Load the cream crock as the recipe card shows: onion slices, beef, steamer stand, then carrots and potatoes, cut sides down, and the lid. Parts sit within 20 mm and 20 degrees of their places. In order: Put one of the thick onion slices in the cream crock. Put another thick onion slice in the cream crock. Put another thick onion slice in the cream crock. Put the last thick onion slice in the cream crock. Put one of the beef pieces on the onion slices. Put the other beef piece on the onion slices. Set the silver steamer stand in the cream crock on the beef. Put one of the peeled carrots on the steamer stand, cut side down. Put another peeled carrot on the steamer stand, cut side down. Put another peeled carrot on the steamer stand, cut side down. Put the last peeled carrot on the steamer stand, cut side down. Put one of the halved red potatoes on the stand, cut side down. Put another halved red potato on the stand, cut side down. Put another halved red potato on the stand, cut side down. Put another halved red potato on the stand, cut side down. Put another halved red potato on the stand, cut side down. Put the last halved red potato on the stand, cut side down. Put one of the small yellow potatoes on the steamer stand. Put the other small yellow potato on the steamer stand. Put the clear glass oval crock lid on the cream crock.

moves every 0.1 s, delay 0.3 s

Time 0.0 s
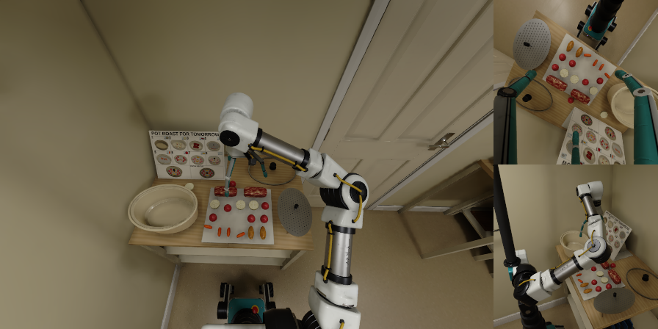C553 R495642348499600501400499503175t500404700i583548700m417548700e566610312

R499499499
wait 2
R499500499e502500500
Re502498500
Re503497500
Re503496500
Re504495500
Re504494500
Re505493500
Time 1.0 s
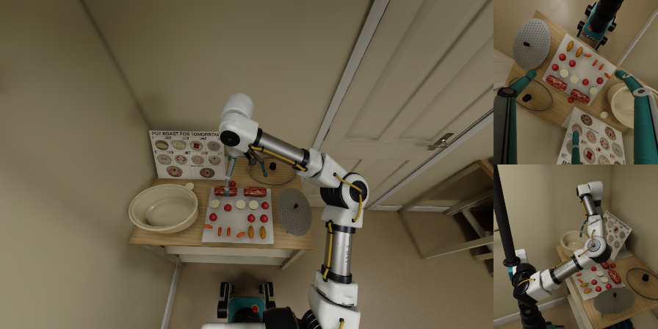C553 R495644349499600501400499503175t500404700i583548700m417548700e566610313

R498500498e505492500
Re506491500
Re506490500
Re506489500
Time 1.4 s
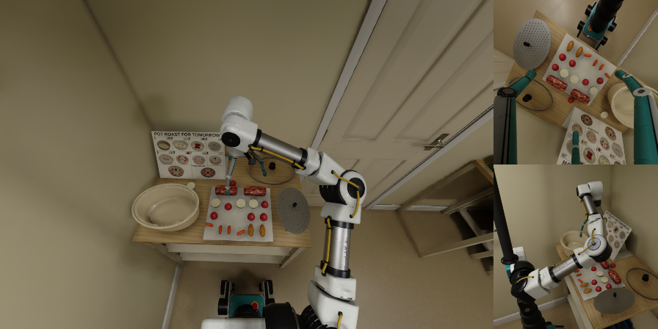C553 R495649353499600501400499503175t500404700i583548700m417548700e568613317

Re506489500
Re506488500
Re506488500
Re506488500
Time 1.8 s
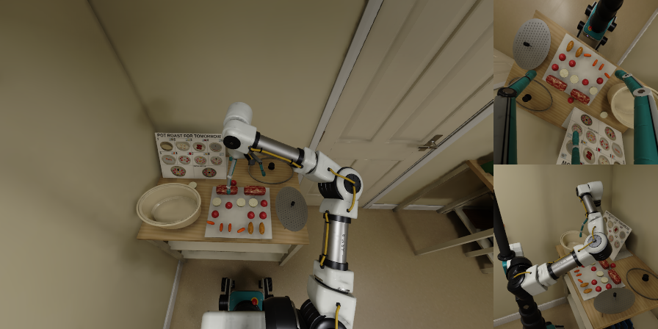C553 R495657359499600501400499503175t500404700i583548700m417548700e569617322

Re506489500
Re506489501
Re506489501
Re506488501
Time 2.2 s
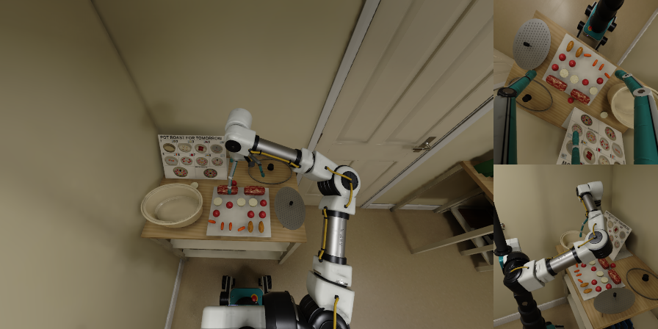C552 R495666363499600501400499503175t500404700i583548700m417548700e571621326

Re506488501
Re506488501
Re505488501
Re505489501
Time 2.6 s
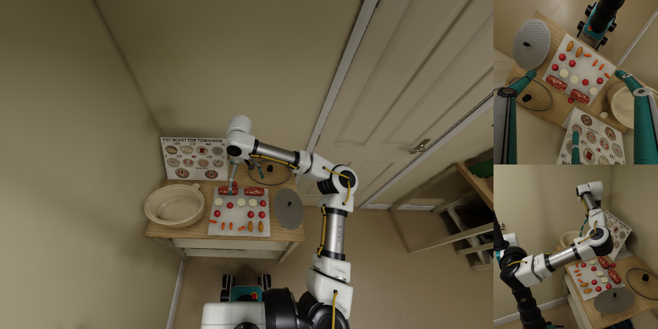C552 R495674366499600501400499503175t500404700i583548700m417548700e572625329

Re505489501
Re505489502
Re505488502
Re505487502
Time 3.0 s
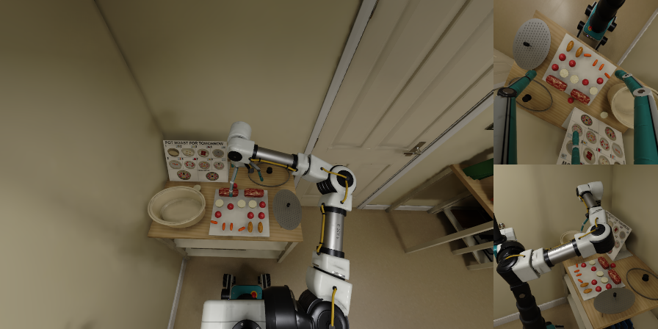C552 R495682367499600501400499503175t500404700i583548700m417548700e574629331

R499499498e505487502
Re505486502
Re504488501
Re503489501
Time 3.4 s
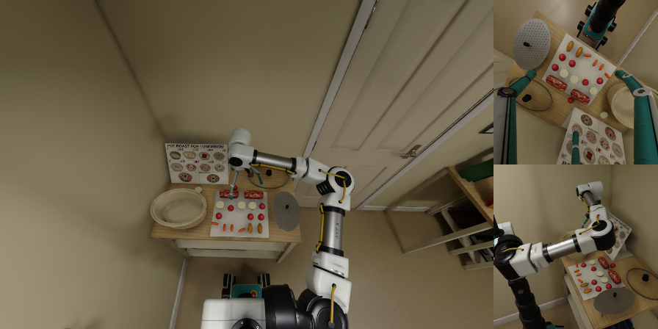C552 R495692368499600501400499504175t500404700i583548700m417548700e575634333

Re503491501
R499498499e503492501
Re503493501
hold
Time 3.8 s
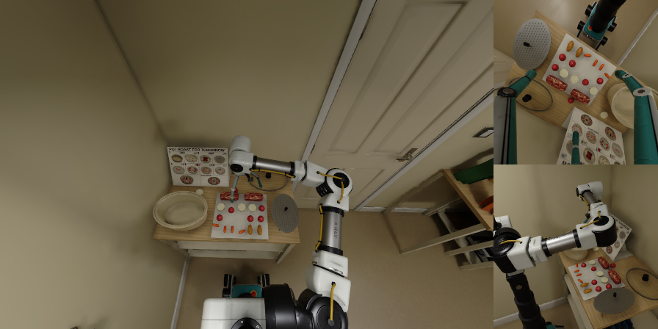C552 R495700368499600501400499503175t500404700i583548700m417548700e576638334

Re502495500
Re502496500
R499497499
hold
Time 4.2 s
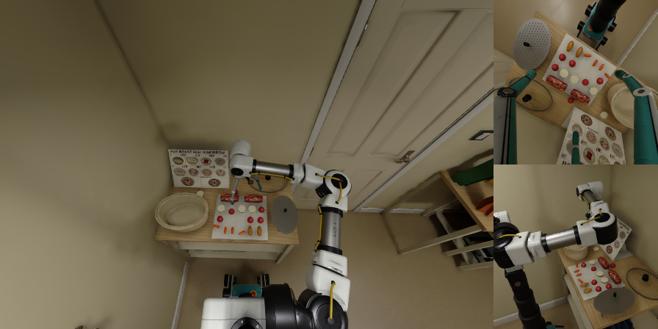C552 R495705369499600501400499503175t500404700i583548700m417548700e576641334

hold
hold
hold
B501507504
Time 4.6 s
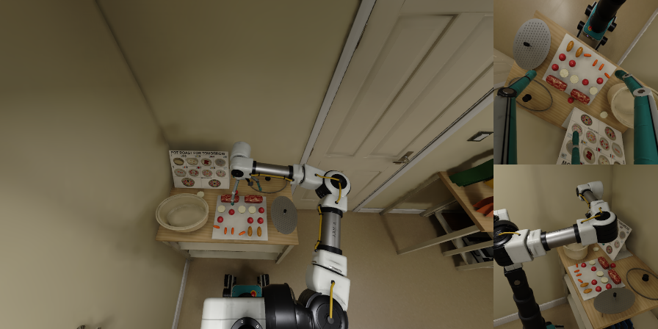C552 R495707369499600501400499503175t500404700i583548700m417548700e576642334

B503518510
B506532516
B508544523
B510554528
B510560532
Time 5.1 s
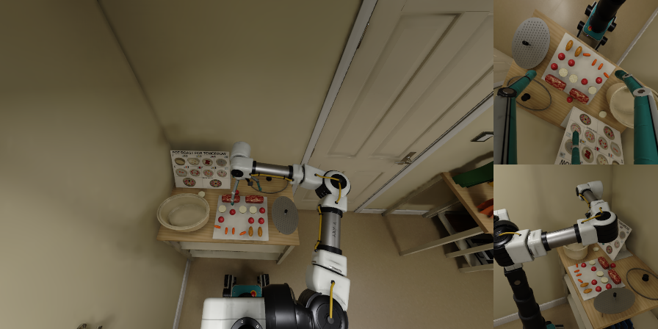C552 R493707369498600501400498504175t500404700i583548700m417548700e572642335

B511564534
B511564534
B511561533
B509555530
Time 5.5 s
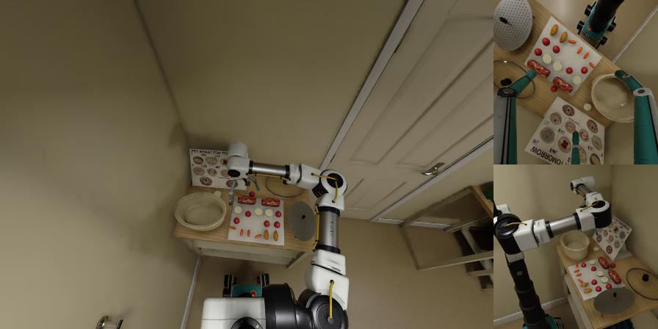C553 R490707369499600501400499503175t500404700i583548700m417548700e565642337

B508547526
B507537521
B505525514
B502512507
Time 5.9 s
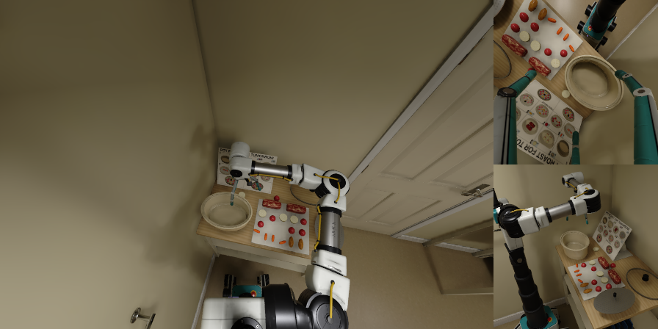C553 R495707368499600501400499503175t500404700i583548700m417548700e577642334

hold
hold
hold
hold
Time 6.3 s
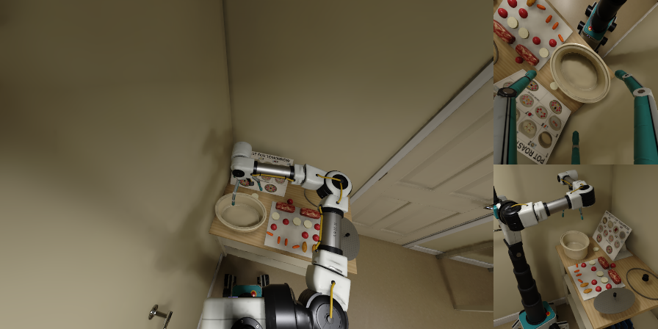C553 R498707368500600501400500503175t500404700i583548700m417548700e583642333

hold
hold
hold
hold
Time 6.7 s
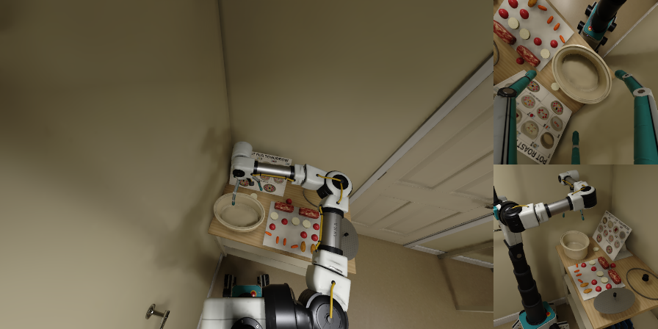C553 R495707369499600501400498503175t500404700i583548700m417548700e576642334

hold
hold
R506501498t500504500i496498500m504498500
R514505497t500510500i491495500m509495500
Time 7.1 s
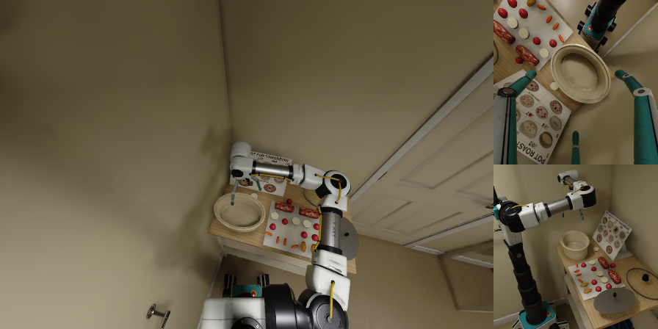C552 R495707369499600501400499503175t500404700i583548700m417548700e576642334

R527515497t500512500i490494500m510494500
R537526496t500511500i491495500m509495500
R545538496500501500500t500511500i491495500m509495500
R549545495500502500500t500511500i491495500m509495500
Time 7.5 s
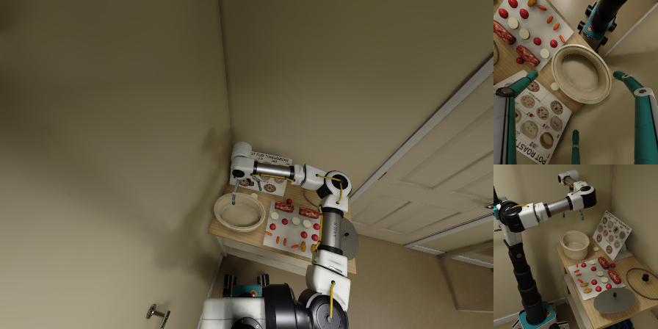C553 R498708369499600501400499504162t500412700i576544700m424544700e581643333

R551549495500503500500t500511500i491495500m509494500e543526479
R550551495500503500500t500511500i491494500m510494500e542524477
R549553495500503499500t500511500i490494500m510495500
R547555496500503499500t500511500i490494500m510495500
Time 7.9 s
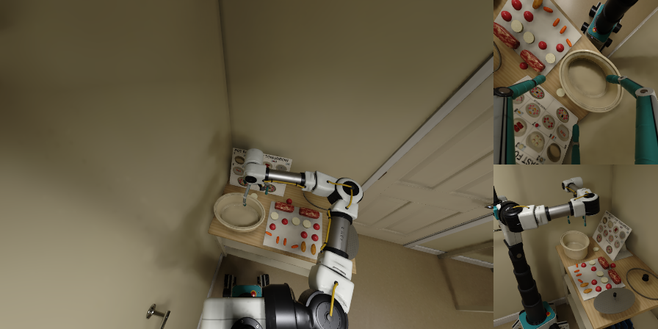C552 R510718368499600501400499504137t500426700i565538700m435538700e591649329

R544557497t500511500i490495500m510494500
R541559498500503500500t500511500i490495500m510494500
R538561497t500512500i490494500m510494500
R535563496501503500500t500501500i499499500m501499500e519525480
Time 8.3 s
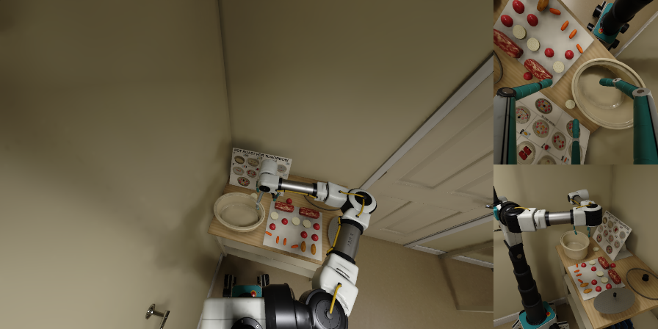C552 R526735367499600501400499508107t500441700i552530700m448530700e603657322

R531565496501503500500t500512498i485491498m516491498
R527566496501503499500t500503500i498499500m502499500
R520564496t500504500i496498500m504498500
R514558497t500498501i503502501m497502501
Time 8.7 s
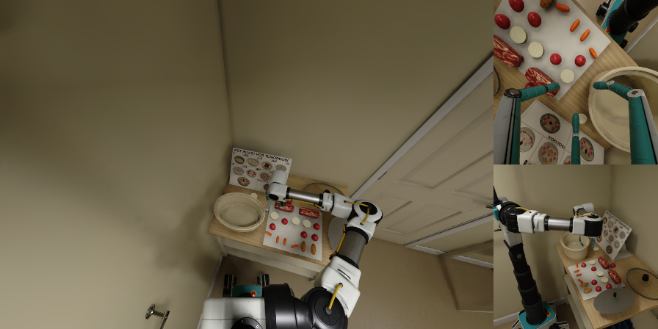C552 R541759366499600501401499511083t500453700i542524700m459524700e611668313

R508546497501501500500t500499500
R503534498
R500519499
R499509499
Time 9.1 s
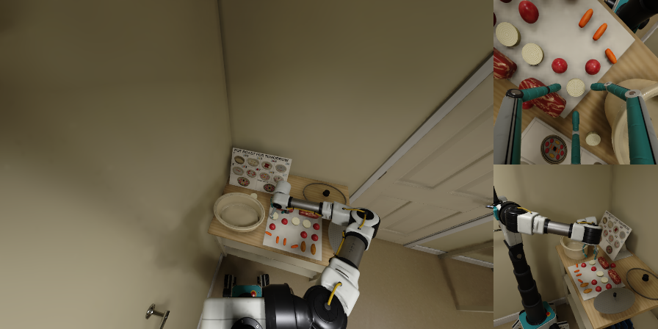C552 R548780365500600501401499513071t500458700i537521700m464521700e611678311

hold
hold
hold
hold
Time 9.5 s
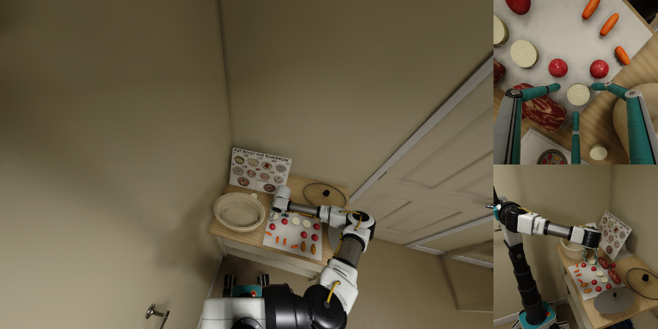C552 R549787365499600502401499514072t500458699i537521700m464521700e611680311

hold
R498498499
R497497499
hold
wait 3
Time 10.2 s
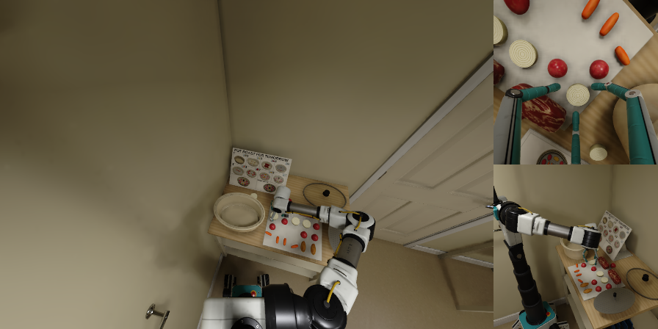C552 R548787365499600502401499514072t500458699i537521700m464521700e611680311

R499500498
R499502498
R499503498
R500504499
R500504499
R500505499
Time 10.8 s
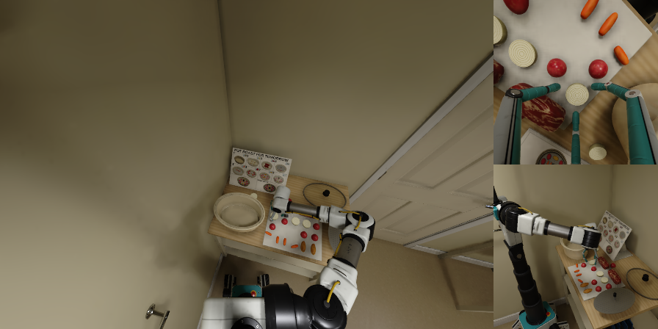C552 R548787365499600502401499514072t500458699i537521700m464521700e611681311

R499505499
R499505499
R499505499
R499505499
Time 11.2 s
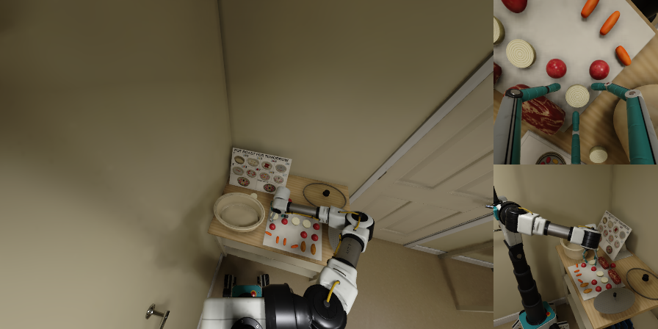C552 R548789365499600502401499514072t500458699i537521700m464521700e610682311

R499505499
R499504499
R499504499
R499499499
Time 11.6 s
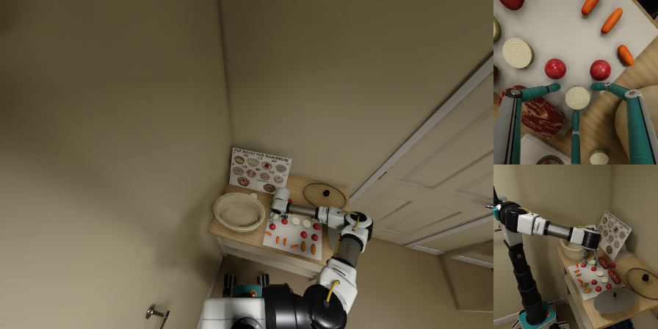C552 R548791365499600502401499514072t500458699i537521700m464521700e610683311

Ri499500500m499500500
hold
hold
Rm499501500
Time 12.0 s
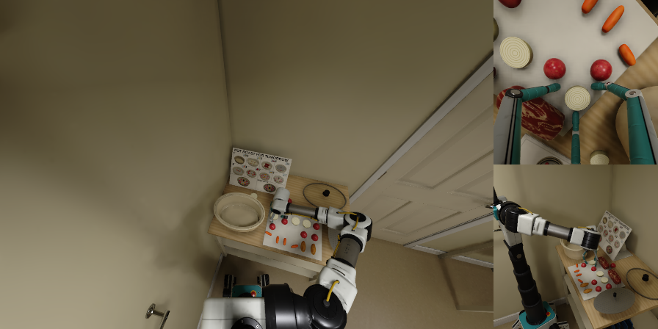C552 R548792365499600502401499514072t500458699i537521700m464521700e610683311

hold
Rt500502500i498499500m502499500
Rt500508500i493496500m507496500
Rt500512500i490494500m510494500
Rt500512500i489494500m511494500
Rt500503499i496498499m504498499
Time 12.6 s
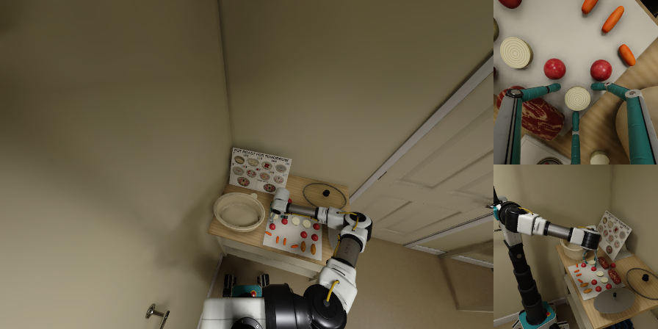C552 R548792365499600502401499514066t500461700i535520700m466520700e610683311

R499499498t500505498i490495497m510495497
Rt500512496i481490494m519490494
Rt500517495i476487492m525487492
Rt500515496
Ri476488493
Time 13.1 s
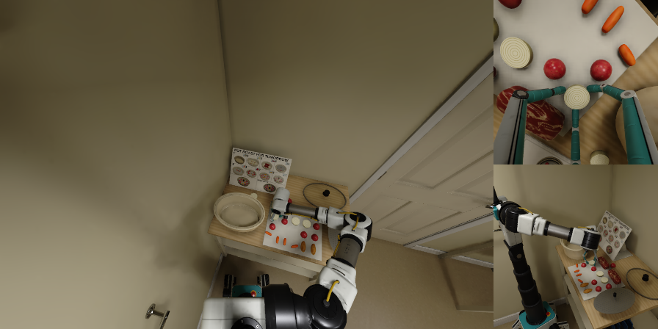C552 R548792365499600502401499514049t500471698i528515699m472515699e610683311

hold
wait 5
R500490499
R499480499
R497463500
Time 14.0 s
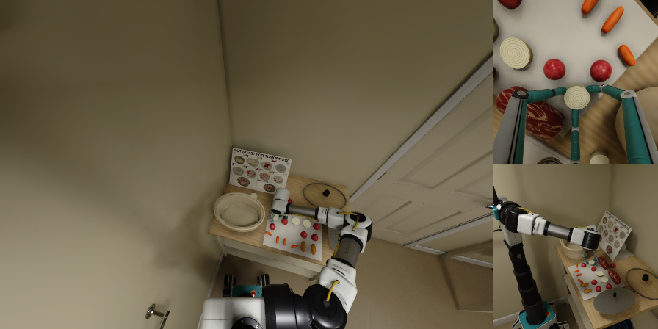C552 R548792364499600502401499514047t500473698i528515699m473515699e610683311

R494451499
R488439500500498499500
R481434500e500472508
R472435501499497499500i475489493m525489493e493472514
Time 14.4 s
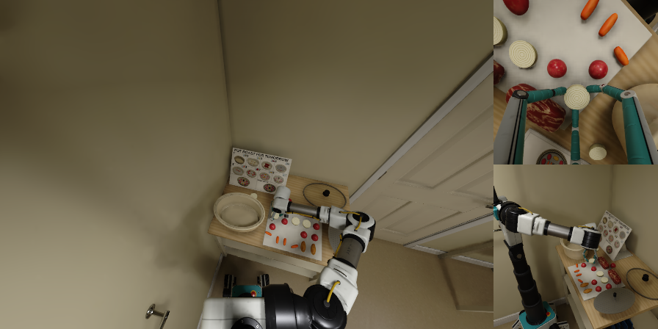C552 R548783365499600502401499514047t500473698i528515699m473515699e612679310

R463440502e486473519
R453451505499497499500
R443463507
R436481507500498499500
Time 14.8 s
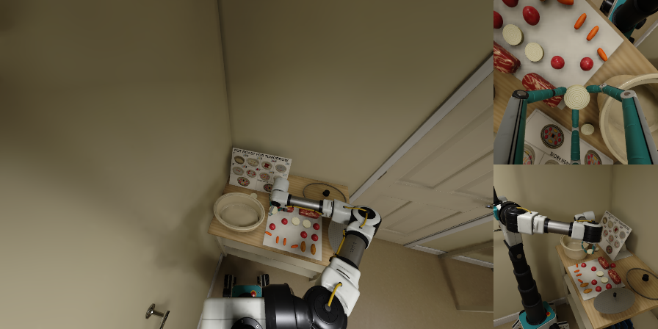C552 R540762365500600502401500512047t500473698i527515699m473515699e610670314

R433498506500498499500
R435518506500497499500
R441533505
R452546504501498500500e457526515
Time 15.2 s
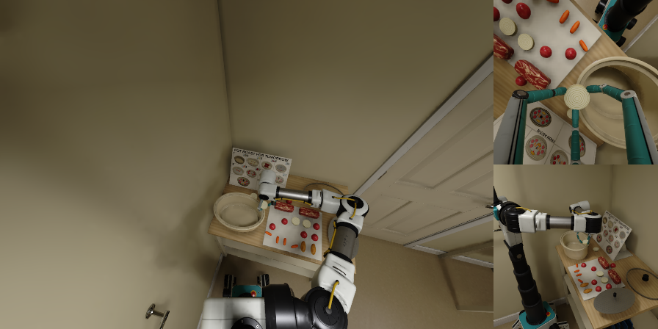C552 R521753368501600502400501509047t500473698i527515699m473515699e596668325

R463554502501498500500e463529509
R475559501e472531503
R484561501501498500500e477533499
R493556501e485530496
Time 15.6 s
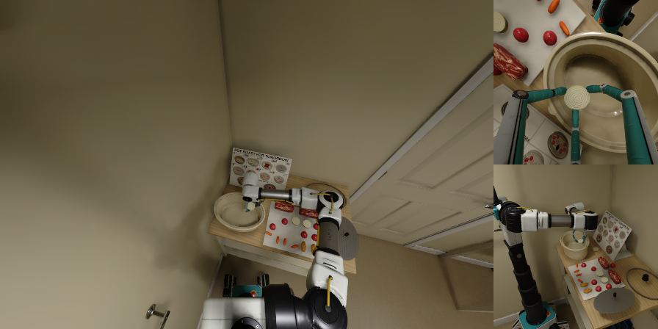C553 R505767370502600501400502506047t500473698i527515699m473515699e581675332

R498547500t500513497m526489492e491525495
R499534499e495518495
R499524499
R499513499
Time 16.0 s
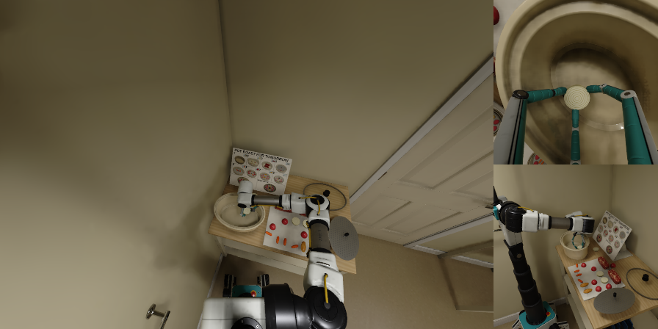C553 R501786371502600501400502505047t500473698i527515699m473515699e574685331

hold
R499501499501500500500
hold
R499499498
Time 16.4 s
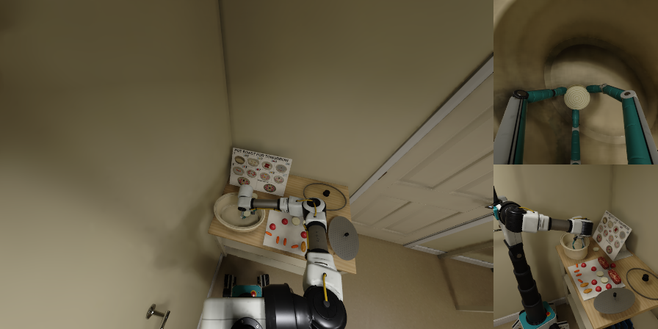C553 R501792371502600502400502505047t500473698i528515699m473515699e573689330

hold
Rt500506499i487495497m513494497
R499499499t500499500i500500501m500500501
Ri501500500m499501500
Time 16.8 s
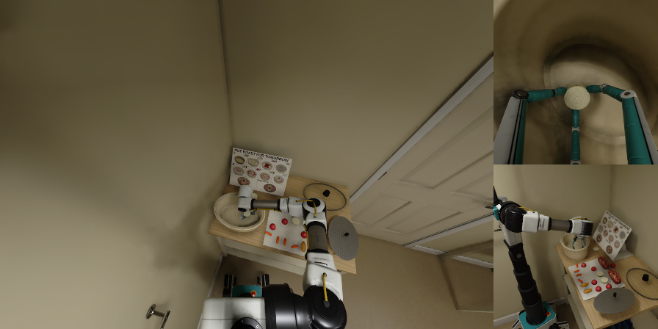C552 R501793371502600503400502505047t500473698i528515699m473515699e573689330

Rt500499500i501501500m499501500
R499494499t500498500i501501499m499501499
R499486500t500498500i501501500m499501500
R499472500
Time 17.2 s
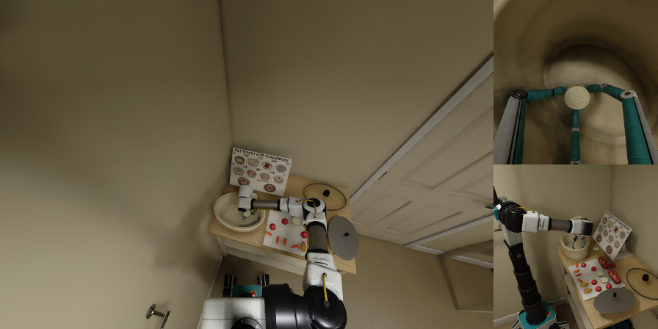C552 R501793371502600503400502505051t500471698i530516699m471517699e573689330

R499457499t500497501
R501443499500499500500t500496501
R505434498500498500500t500496501i500501500m499500500e517463505
R514433495499496500500
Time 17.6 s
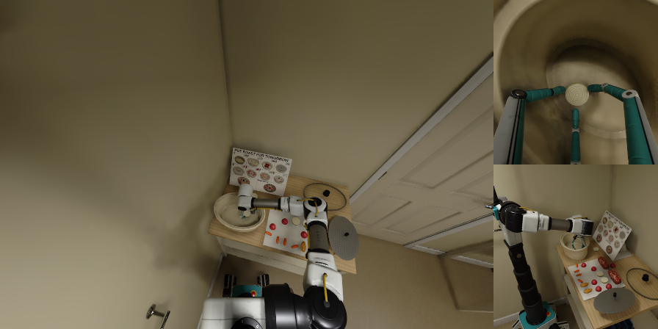C553 R501786371502600503400501505055t500468698i531517699m470517699e575686331

R526437492499494500500
R540449489499492500500m500501500
R552464488499491500500
R560480487499490500500
